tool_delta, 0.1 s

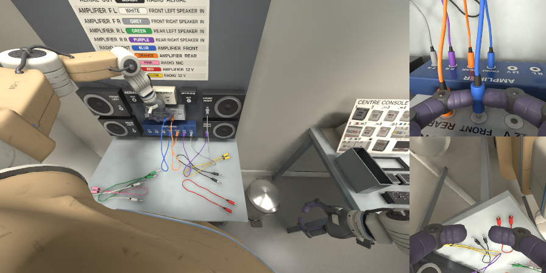R 326 540 98, -33 90 29, -66 0 -75, 20, tips 0 -19 130, 0 18 131. L -196 493 507, 21 97 10, -98 21 3, 6, tips 0 12 128, 0 -11 129. Base. Head 26 50. Camera 711, 0 77 64, 100 0 0

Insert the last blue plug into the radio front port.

R500500500500500500501t500500500i500500500 L492500501500500500494t500487492i500520487 B500500500
